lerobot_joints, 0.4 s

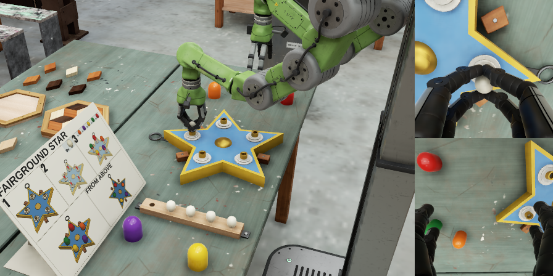R joints 17 -42 73 87 107 163 -1, 360 -285 228, 0 0 -100, 0 100 0, 126, tips 18 -74 147, 18 74 147, -18 74 147, -18 -74 147. L joints -28 21 15 59 141 117 -3, 520 -33 87, 0 0 -100, 99 15 0, 0, tips 19 3 146, 18 -7 146, -18 -4 145, -18 6 146. Torso joints 834. Base. Camera 30 1187 941, 28 -77 -57, -94 -34 0
{"right_j1.pos": 17.4, "right_j2.pos": -42.2, "right_j3.pos": 73.3, "right_j4.pos": 86.7, "right_j5.pos": 106.8, "right_j6.pos": 162.9, "right_j7.pos": -0.6, "right_grip.pos": 100, "right_thumb_x.pos": 18.4, "right_thumb_y.pos": -73.8, "right_thumb_z.pos": 146.7, "right_index_x.pos": 18.4, "right_index_y.pos": 73.6, "right_index_z.pos": 146.7, "right_middle_x.pos": -18.4, "right_middle_y.pos": 73.6, "right_middle_z.pos": 146.7, "right_ring_x.pos": -18.4, "right_ring_y.pos": -73.6, "right_ring_z.pos": 146.7, "left_j1.pos": -27.7, "left_j2.pos": 21.3, "left_j3.pos": 14.9, "left_j4.pos": 58.8, "left_j5.pos": 140.8, "left_j6.pos": 116.8, "left_j7.pos": -2.7, "left_grip.pos": 0, "left_thumb_x.pos": 19.1, "left_thumb_y.pos": 3.1, "left_thumb_z.pos": 146.1, "left_index_x.pos": 18.4, "left_index_y.pos": -7.2, "left_index_z.pos": 146.1, "left_middle_x.pos": -18.4, "left_middle_y.pos": -4.2, "left_middle_z.pos": 145.0, "left_ring_x.pos": -18.4, "left_ring_y.pos": 6.2, "left_ring_z.pos": 145.9, "t1.pos": 833.8, "forward.pos": 0.0, "left.pos": 0.0, "turn_left.pos": 0.0}

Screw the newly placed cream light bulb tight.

{"right_j1.pos": 17.4, "right_j2.pos": -42.3, "right_j3.pos": 73.3, "right_j4.pos": 86.7, "right_j5.pos": 106.8, "right_j6.pos": 162.9, "right_j7.pos": -0.6, "right_grip.pos": 100, "right_thumb_x.pos": 18.4, "right_thumb_y.pos": -73.8, "right_thumb_z.pos": 146.7, "right_index_x.pos": 18.4, "right_index_y.pos": 73.6, "right_index_z.pos": 146.7, "right_middle_x.pos": -18.4, "right_middle_y.pos": 73.6, "right_middle_z.pos": 146.7, "right_ring_x.pos": -18.4, "right_ring_y.pos": -73.6, "right_ring_z.pos": 146.7, "left_j1.pos": -27.8, "left_j2.pos": 21.3, "left_j3.pos": 14.9, "left_j4.pos": 58.8, "left_j5.pos": 140.8, "left_j6.pos": 116.8, "left_j7.pos": -2.3, "left_grip.pos": 20, "left_thumb_x.pos": 18.6, "left_thumb_y.pos": 21.5, "left_thumb_z.pos": 146.3, "left_index_x.pos": 18.4, "left_index_y.pos": -21.2, "left_index_z.pos": 146.9, "left_middle_x.pos": -18.4, "left_middle_y.pos": -20.3, "left_middle_z.pos": 146.9, "left_ring_x.pos": -18.4, "left_ring_y.pos": 20.2, "left_ring_z.pos": 146.6, "t1.pos": 833.8, "forward.pos": -0.2, "left.pos": 0.0, "turn_left.pos": 0.0}
